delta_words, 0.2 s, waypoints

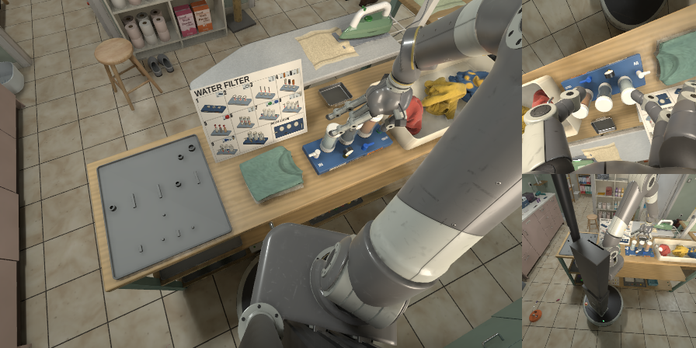R 344 633 476, 0 100 1, -100 0 -2, 79, tips 0 -53 176, 30 123 159, 0 50 178, -30 124 157. Base. Head 12 64. Camera 890, 0 90 44, 100 0 0

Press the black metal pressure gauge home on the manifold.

R right 1 up 7 near 1 tipnear 1 cw 3 open 1t500500500i500503497m500500500r500499500 B500500500
